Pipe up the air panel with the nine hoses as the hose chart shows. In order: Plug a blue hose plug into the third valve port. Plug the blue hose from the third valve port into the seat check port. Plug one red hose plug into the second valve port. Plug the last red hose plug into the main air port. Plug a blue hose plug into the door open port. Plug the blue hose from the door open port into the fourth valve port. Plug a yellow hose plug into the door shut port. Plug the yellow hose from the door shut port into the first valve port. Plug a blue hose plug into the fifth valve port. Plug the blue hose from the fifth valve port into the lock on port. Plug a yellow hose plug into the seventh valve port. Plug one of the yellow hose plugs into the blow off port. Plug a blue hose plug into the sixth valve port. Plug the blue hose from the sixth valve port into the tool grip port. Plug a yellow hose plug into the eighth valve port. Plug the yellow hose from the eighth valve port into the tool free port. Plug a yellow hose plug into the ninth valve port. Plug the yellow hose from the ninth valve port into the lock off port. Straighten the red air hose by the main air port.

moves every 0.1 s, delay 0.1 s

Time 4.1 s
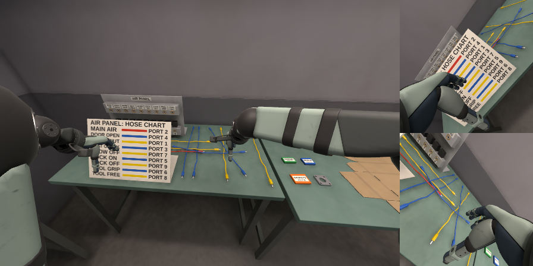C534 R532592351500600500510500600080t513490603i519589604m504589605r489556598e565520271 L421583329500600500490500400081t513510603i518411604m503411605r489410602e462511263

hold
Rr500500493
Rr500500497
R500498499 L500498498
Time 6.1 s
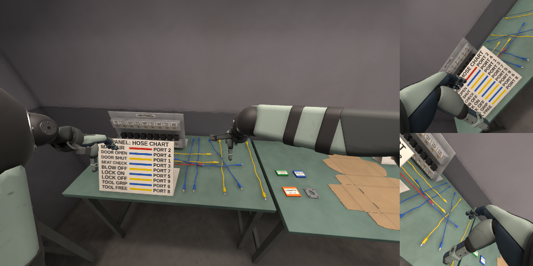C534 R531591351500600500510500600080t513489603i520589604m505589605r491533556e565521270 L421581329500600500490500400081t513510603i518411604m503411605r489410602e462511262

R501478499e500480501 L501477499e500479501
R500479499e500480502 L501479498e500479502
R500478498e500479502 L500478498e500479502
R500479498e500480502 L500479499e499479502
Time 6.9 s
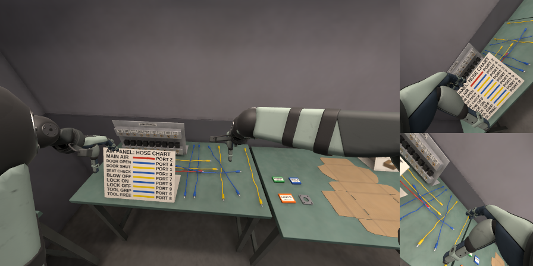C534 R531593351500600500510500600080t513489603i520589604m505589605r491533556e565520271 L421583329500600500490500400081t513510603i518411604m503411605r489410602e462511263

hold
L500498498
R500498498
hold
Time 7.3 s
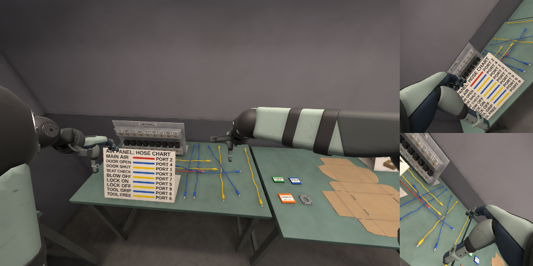C534 R531593351500600500510500600080t513489603i520589604m505589605r491533556e565520270 L421583329500600500490500400081t513510603i518411604m503411605r489410602e462511263

B504501500
B511502500
B520504500
B528506500
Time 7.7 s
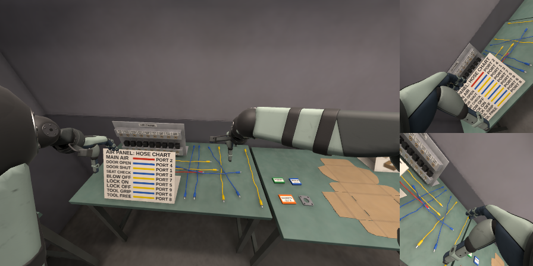C534 R531592352500600500510500600080t513489603i520589604m505589605r491533556e565521273 L421583330500600500490500400081t513510603i518411604m503411605r489410602e461511265

B535508500
R500500502 B542510500
B547511501
B550511501
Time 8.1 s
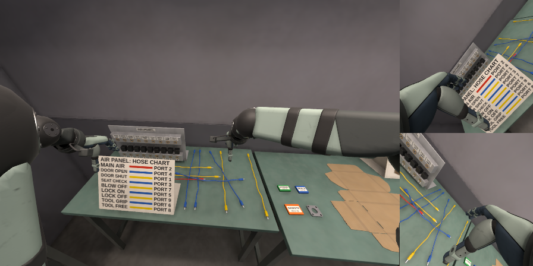C534 R531592351500600500510500600080t513489603i520589604m505589605r491533556e565521271 L421583329500600500490500400081t513510603i518411604m503411605r489410602e461511264

B552511500
B554511500
B553512500
B551511500
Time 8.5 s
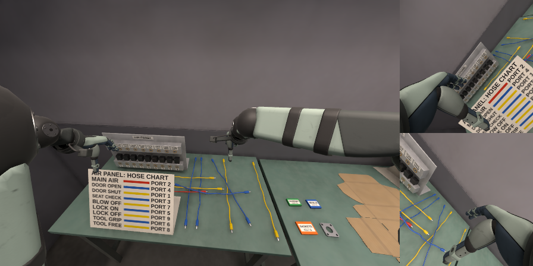C534 R531592351500600500510500600080t513489603i520589604m505589605r491533556e565520270 L421583329500600500490500400081t513510603i518411604m503411605r489410602e461511263

B547510500
B542509501
B535508500
B528506500
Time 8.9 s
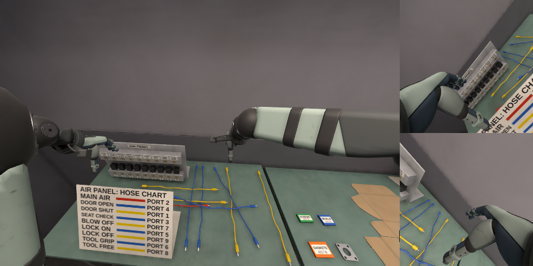C534 R531593350500600499510501600080t513489603i520589604m505589605r491533556e565520267 L421583328500600499490499400081t513510603i518411604m503411605r489410602e462510259

B521505500
B512503500
hold
hold
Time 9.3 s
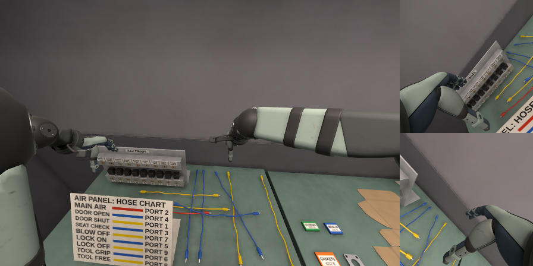C534 R531592350500600500510500600080t513489603i520589604m505589605r491533556e565520268 L421583328500600500490500400081t513510603i518411604m503411605r489410602e462510261

hold
hold
L501500501
hold
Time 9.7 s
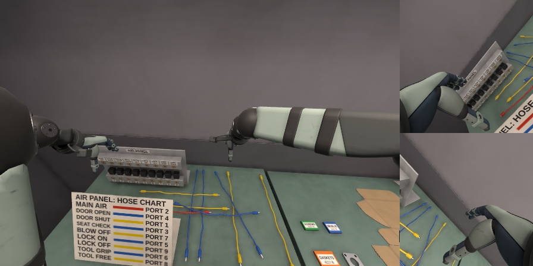C534 R531592351500600500510500600080t513489603i520589604m505589605r491533556e565520271 L421583329500600500490500400081t513510603i518411604m503411605r489410602e461511263

hold
hold
hold
hold
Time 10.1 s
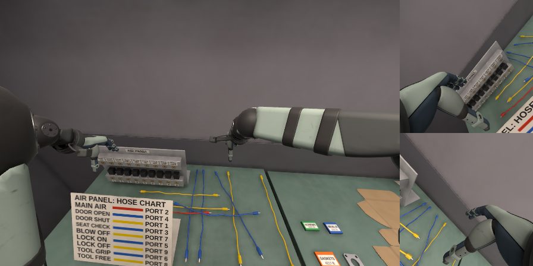C534 R531592350500600500510500600080t513489603i520589604m505589605r491533556e565520270 L421583329500600500490500400081t513510603i518411604m503411605r489410602e462510262

R506504496500500499500t500501500i500496501m500499500
R512509495500499498500t500504501i500493501m500496500
R519515492500499497500t500507501i500490501m500492500
R525520489500498496500t500510501i500490500m500490500
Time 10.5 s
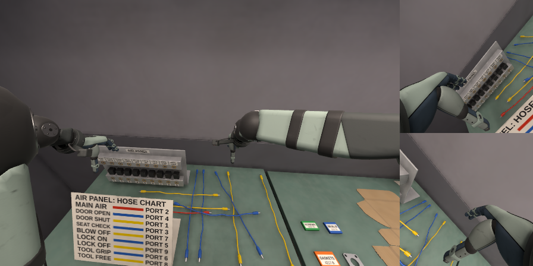C534 R535595349502600500509500600080t513492604i520584605m505587605r491533556e566520270 L421583329500600500490500400081t513510603i518411604m503411605r489410602e462510263

R530525487500498495500t500511501i500489500m500489500
R533529486500498494500t500512500i500489500m500489500
R534533486500497494500t500511500i500489500m500488500
R532534486500497494500t500511500i500494500m500488500
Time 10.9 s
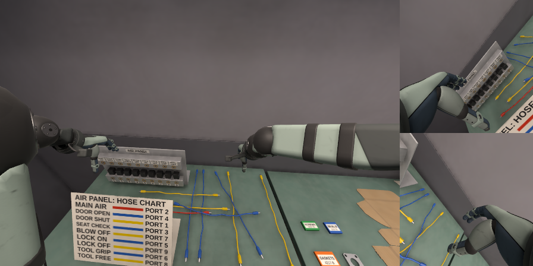C534 R549608344511599500505499600051t513506605i520569606m505572605r491533556e575522270 L421583329500600500490500400081t513510603i518411604m503411605r489410602e461510263

R529534487500497494500t500510500i500496500m500493500
R527535487500498493500t500504500i500496500m500495500
R525536488500498493500t500503500m500497500
R523536489500497494500t500502500i500498500
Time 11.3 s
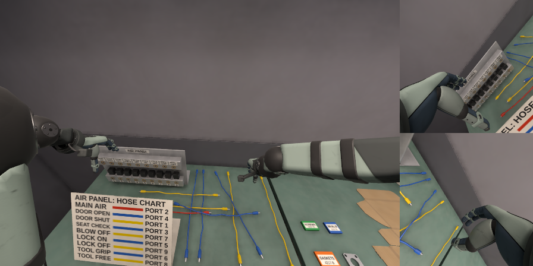C534 R560621340519598501502499600037t513514605i520564606m505565605r491533556e579526272 L421583329500600500490500400081t513510603i518411604m503411605r489410602e461510263

R520536491500497494500t501512498i500494499m500493499r500501498e509520515
R519538491500497494500t500501500i500499500m500499500r500501500
R518539492500498493500t500499500i500501500
R515539493500498493500r500500501
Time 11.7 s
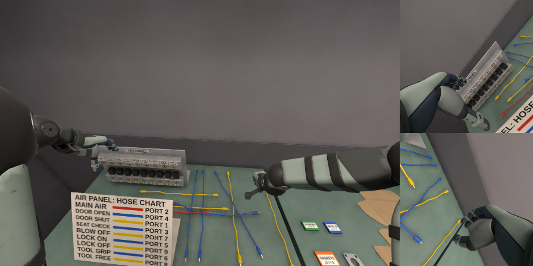C534 R569637336528596501498499600028t513520604i520560605m505560605r491534555e582533278 L421583329500600500490500400081t513510603i518411604m503411605r489410602e461510263

R511539494500497494500
R509539495501497494500m500501500
R506539495501497494500
R503539496500498494500
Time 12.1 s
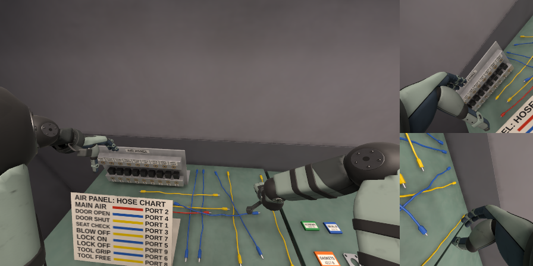C534 R574654334537593503494499600034t513516605i520563605m505562605r491534556e580544286 L421583329500600500490500400081t513510603i518411604m503411605r489410602e461510262

R501540497500498495500
R501540499e494538515
R501535499
R500530499
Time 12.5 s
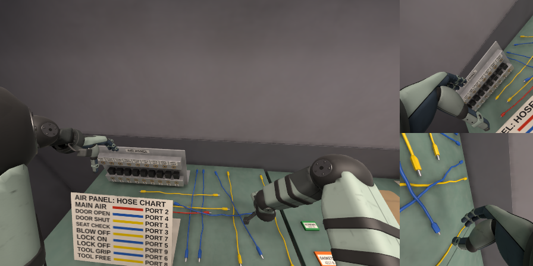C534 R575671334542591504491500600034t513516605i520563605m505563605r491534556e576559294 L421583329500600500490500400081t513510603i518411604m503411605r489410602e462510262

R500523498
R500517498
R500508499
hold
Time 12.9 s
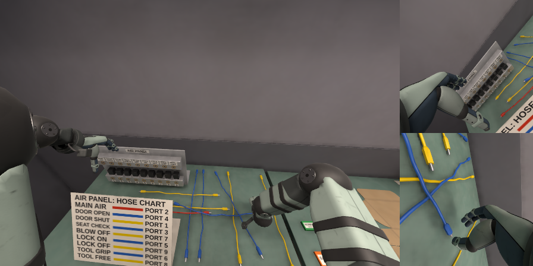C534 R575680334542591504491500600034t513516605i520563605m505563605r491534556e575569297 L421583329500600500490500400081t513510603i518411604m503411605r489410602e461510262

hold
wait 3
R500499498
hold
R500499498
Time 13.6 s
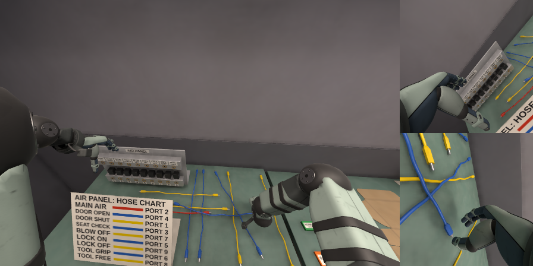C534 R575680334542591504491500600034t513516605i520563605m505563605r491534556e575569296 L421583329500600500490500400081t513510603i518411604m503411605r489410602e461510262

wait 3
R500500499
R500501499
R500502499
R500502499
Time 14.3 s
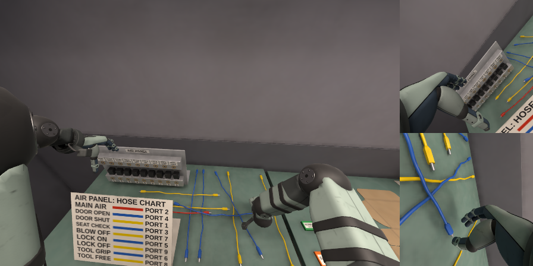C534 R575681333542591504491500600034t513516605i520563605m505563605r491534556e575569297 L421583329500600500490500400081t513510603i518411604m503411605r489410602e461510262

R500503499
R499504499
R499505500
R499504500
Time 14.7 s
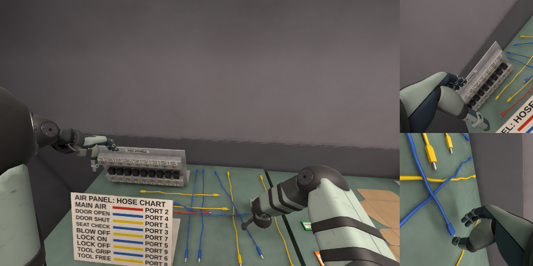C534 R575682333542591504491500600034t513516605i520563605m505563605r491534556e575571297 L421583329500600500490500400081t513510603i518411604m503411605r489410602e461510262

R500504499500500499500
R500504499
R499505499
R499505499
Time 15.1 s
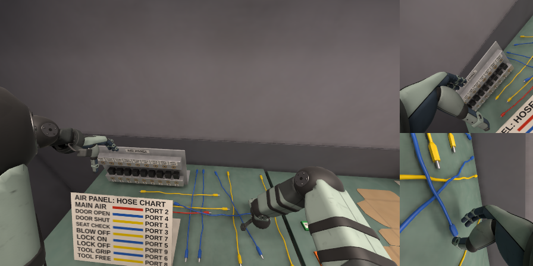C534 R575684334542590504491500600034t513516605i520563605m505563605r491534556e574573297 L421583329500600500490500400081t513510603i518411604m503411605r489410602e461510262

R500504499
R500504499
R500505499500499500500
R500505499
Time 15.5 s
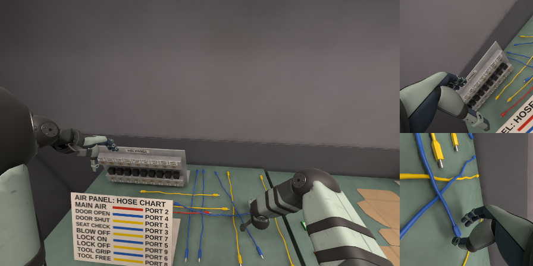C534 R574686334542590504491500600034t513516605i520563605m505563605r491534556e573575297 L421583329500600500490500400081t513510603i518411604m503411605r489410602e461510262

R500504499
R500503499
R500502499
R499501499
